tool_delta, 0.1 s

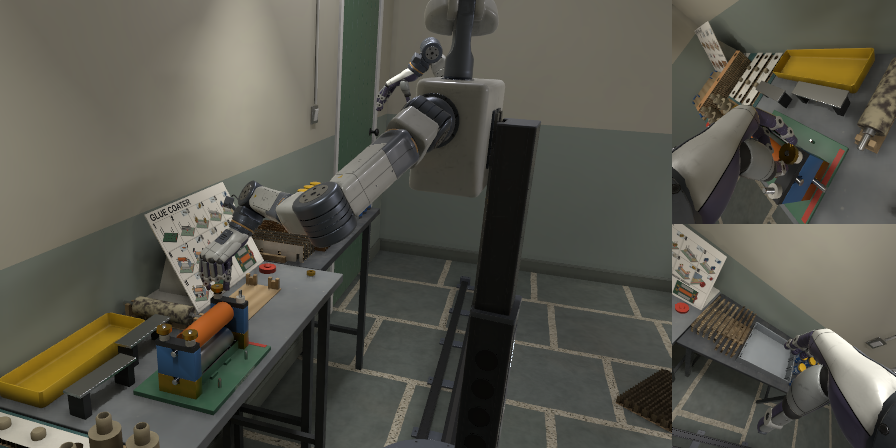R 209 185 1913, 0 100 0, -91 0 40, 96, tips 15 -12 123, 21 106 124, 4 106 125, -13 107 122, -28 104 102. L -259 538 1193, 0 100 0, 75 0 66, 4, tips 0 -34 124, 30 -62 126, 6 -44 70, -10 -42 62, -22 -40 57. Base. Camera 701, 1 30 95, 100 -4 0

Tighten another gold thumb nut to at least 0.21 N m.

R500500500 L500500500500500500503t498503500i502498500m500500500r500500500l500500500 B500500500
